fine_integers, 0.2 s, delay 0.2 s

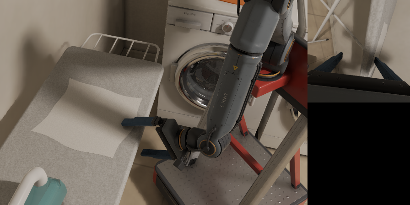R 558 -9 831, 46 -74 -49, 31 -38 87, 128. Camera 960 637 1765, -41 -57 -71, -85 52 6
55810,-906,83123,19919,6383,2944,12800

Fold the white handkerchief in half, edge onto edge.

52749,2614,83019,19987,6407,2911,12800
